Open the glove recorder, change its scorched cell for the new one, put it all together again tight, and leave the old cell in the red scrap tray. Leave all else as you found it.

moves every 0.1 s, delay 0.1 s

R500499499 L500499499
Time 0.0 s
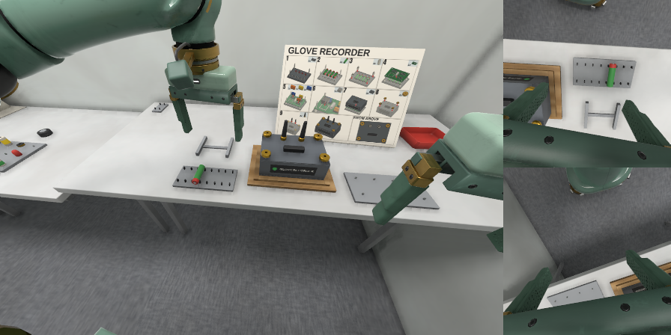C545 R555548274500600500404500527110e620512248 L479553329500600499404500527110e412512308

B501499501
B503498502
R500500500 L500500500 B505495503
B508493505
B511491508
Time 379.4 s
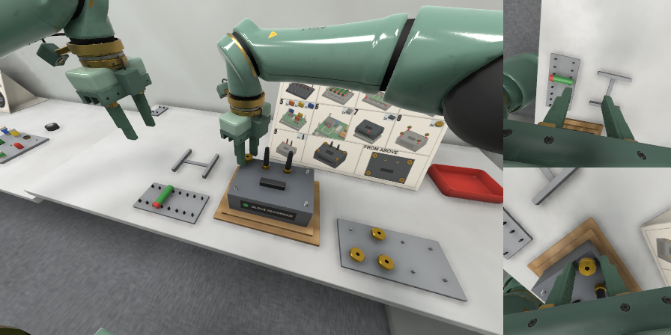C545 R497569329500600500567500574037e551510281 L439551331499600500527500596045e383520292

R500499500500530500500
R500499500500530500500
R501500499500530500500
R501500499501530500500
R500499500501530500500
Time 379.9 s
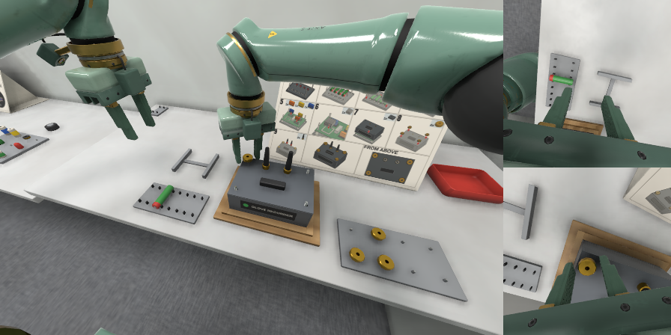C545 R497569329500600500597500525037e551510281 L439551331499600500527500596045e383520292

R499499500500530500500
R500499499500523500500
R500500499500511500500
hold
R500499499
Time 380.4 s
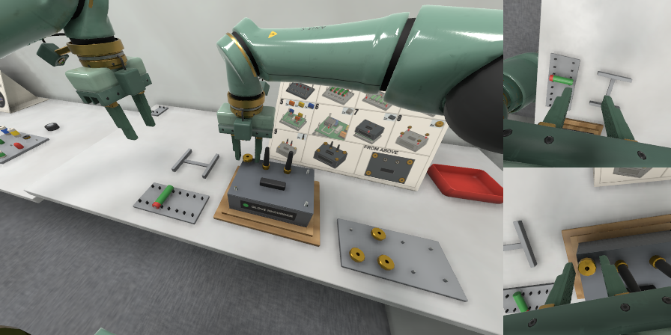C545 R497569329500600500598500481037e551510281 L439551331499600500527500596045e383520292

hold
hold
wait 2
R501500499500500500496
hold
R500499499500500500496
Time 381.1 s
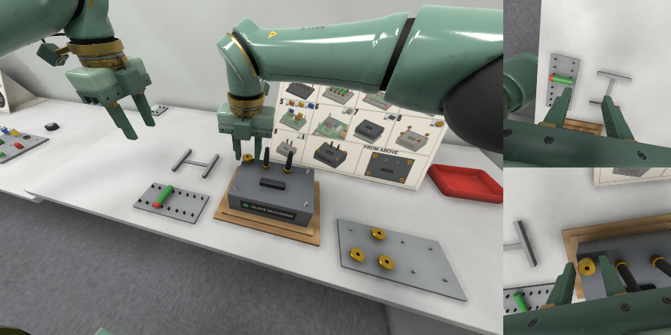C545 R497569329500600500598500481033e551510281 L439551331499600500527500596045e383520292

hold
R499499500500500500496
R500500500
R500500499500500500496
hold
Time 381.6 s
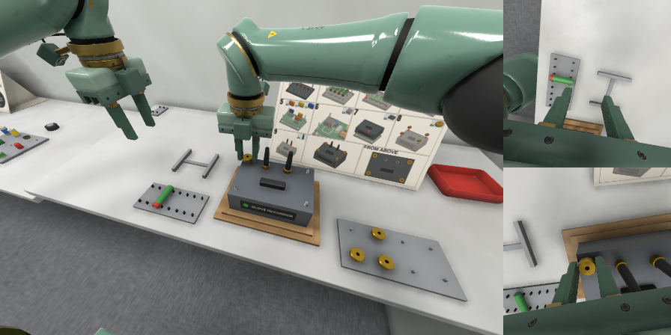C545 R497569329500600500598500481023e551510281 L439551331499600500527500596045e383520292

R500499499500500500496
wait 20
R500499499500496500500
R500499499500490500500
R500499499500486500500
R500499499500485500500
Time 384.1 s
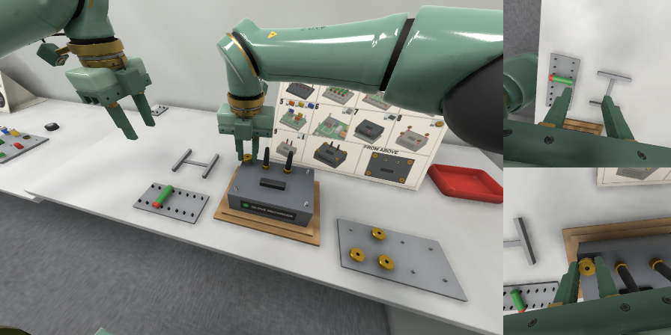C545 R497569329500600500600500491023e551510281 L439551331499600500527500596045e383520292

R500499499500485500500
R500499499500485500500
R500499499500485500500
R501499499500485500500
R501499499500485500500
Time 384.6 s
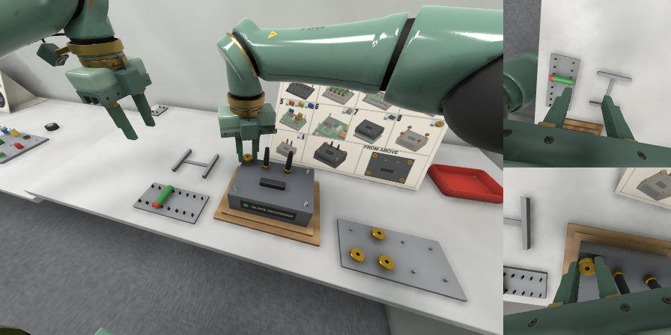C545 R497569329500600500599500517023e551510281 L439551331499600500527500596045e383520292

R500499499500485500500
R500499499500485500500
R500499499500485500500
R500499500500485500500
R500499500500485500500
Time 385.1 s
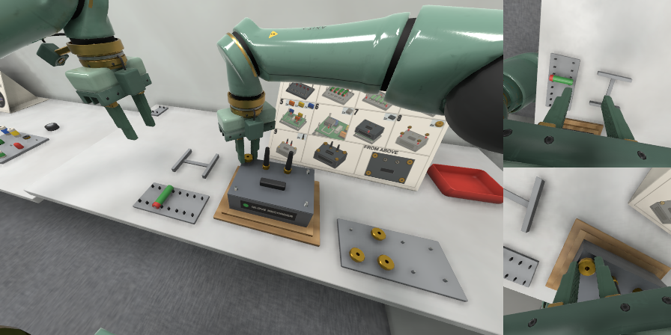C545 R497569329500600500588500547023e551510281 L439551331499600500527500596045e383520292

R500499499500485500500
R500499499500485500500
R500499499500485500500
R500499499500486500500
R500499499500489500500
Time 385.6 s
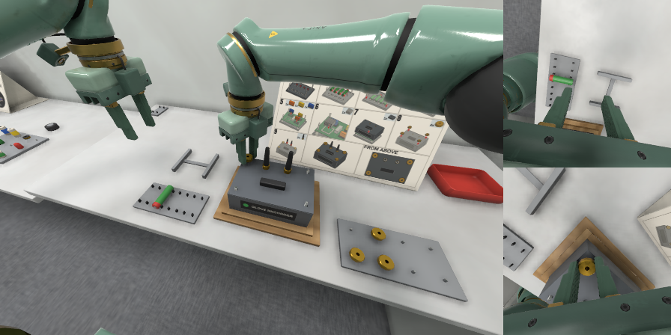C545 R497569329500600500573500569023e551510281 L439551331499600500527500596045e383520292

hold
R500499500500499500500
hold
hold
R500499499500492500500
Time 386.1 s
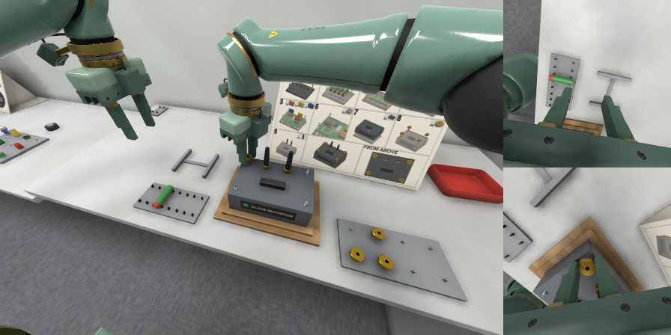C545 R497569329500600500566500575023e551510281 L439551331499600500527500596045e383520292

R500499499500477500500
R500499499500467500500
R500499499500464500500
R500499499500464500500
R500500500500464500500
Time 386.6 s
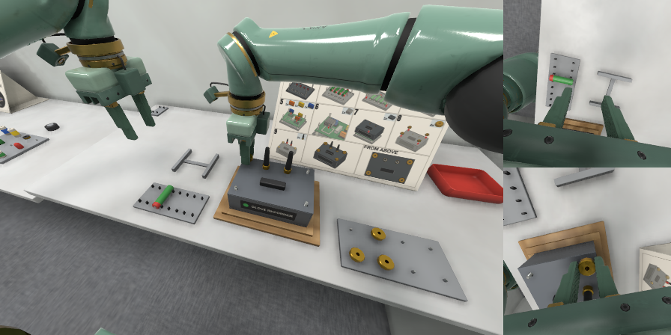C545 R497569329500600500513500599023e551510281 L439551331499600500527500596045e383520292

R500500500500464500500
R500499499500464500500
R500499499500464500500
R500499500500464500500
R500499499500464500500
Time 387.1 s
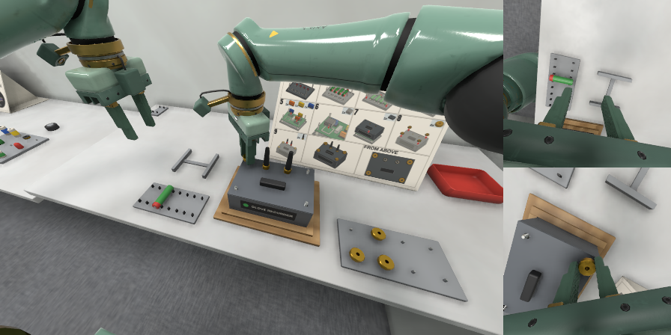C545 R497569329500600500452500588023e551510281 L439551331499600500527500596045e383520292

R501499500500464500500
R501499500500464499500
R500500499500464499500
R500500499500464500500
R500499500500472500500
